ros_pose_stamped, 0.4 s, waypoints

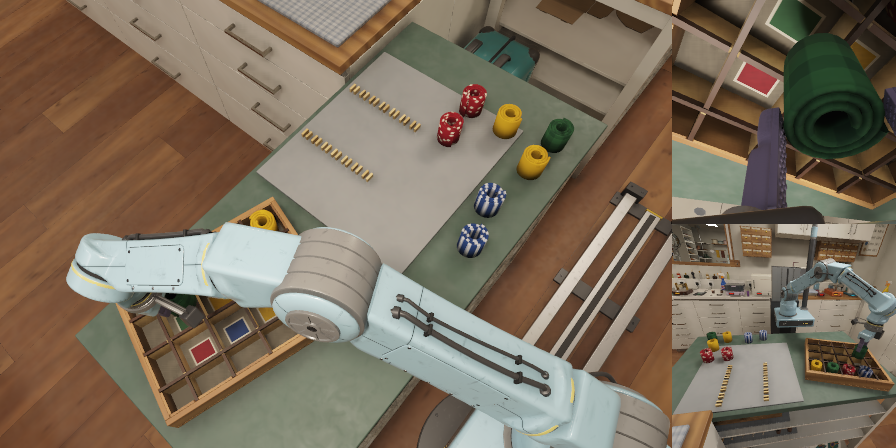R 672 262 139, 0 -1 -100, 48 -88 0, 52. Base. Camera 259 210 910, 34 -29 -89, -75 -66 -7
pose: {position: {x: 0.6718, y: 0.2621, z: 0.1395}, orientation: {x: 0.969, y: 0.246, z: -0.001, w: 0.002}}
gripper: {position: 0.0522}
base: {forward: 0.0000, left: 0.0000, turn_left: 0.000}

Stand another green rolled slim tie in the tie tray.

pose: {position: {x: 0.6766, y: 0.2774, z: 0.0857}, orientation: {x: 0.969, y: 0.246, z: 0.000, w: 0.003}}
gripper: {position: 0.0464}
base: {forward: 0.0000, left: -0.0007, turn_left: 0.000}
